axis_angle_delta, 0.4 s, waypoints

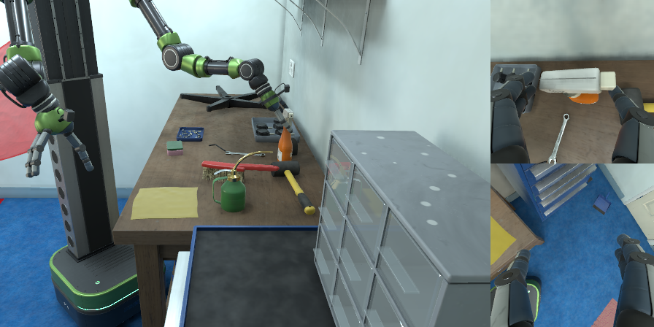R 668 -382 1092, 45 -17 -88, 16 -95 26, 126, tips 0 -75 146, 12 74 147, -12 74 147. L 743 442 1070, 20 67 -71, 71 -60 -37, 112, tips 0 65 146, 12 -64 146, -12 -64 146. Camera 1553 -701 1481, -61 69 -40, 74 67 3

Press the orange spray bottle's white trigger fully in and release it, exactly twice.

right position: 0.0 0.0 0.0
left position: 0.1 0.3 -0.3; rotation: 0.01 -0.80 -0.60 0.2; gripper: 11.0; thumb: 0.0 -0.4 0.0; index: 0.0 0.4 0.0; middle: 0.0 0.4 0.0
